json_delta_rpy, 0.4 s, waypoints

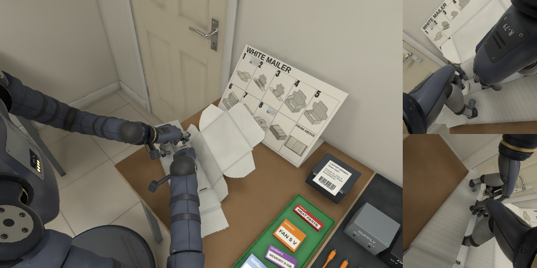R 488 -42 820, 36 -4 -93, 17 99 3, 68, tips 15 6 124, 21 89 125, 4 90 125, -12 90 122, -27 91 108. L 493 49 839, 21 0 -98, -98 -4 -21, 34, tips 13 -12 108, 16 -78 108, 6 -44 74, -10 -40 66, -22 -39 60. Base. Camera 244 -478 1569, 37 55 -75, 83 -55 1

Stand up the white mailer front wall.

{"right": {"position": {"x": -1.4, "y": -3.5, "z": -19.0}, "rotation": {"roll": 0.0, "pitch": 1.3, "yaw": 0.0}, "grip": 0.56, "thumb": {"thumb_x": 11.0, "thumb_y": 4.0, "thumb_z": 0.0}, "index": {"index_x": 1.4, "index_y": -6.2, "index_z": 0.2}, "middle": {"middle_x": 0.0, "middle_y": -0.1, "middle_z": 0.0}, "ring": {"ring_x": 0.0, "ring_y": 0.2, "ring_z": 0.0}, "little": {"little_x": 0.0, "little_y": 0.2, "little_z": 0.5}}, "left": {"position": {"x": -19.0, "y": 19.1, "z": 26.8}, "rotation": {"roll": 0.5, "pitch": 3.8, "yaw": -13.0}, "grip": 0.36, "thumb": {"thumb_x": 1.8, "thumb_y": -1.0, "thumb_z": 4.4}, "index": {"index_x": -1.3, "index_y": -4.5, "index_z": 5.9}, "ring": {"ring_x": -0.3, "ring_y": -0.1, "ring_z": 0.4}, "little": {"little_x": 0.4, "little_y": 0.2, "little_z": 0.2}}}
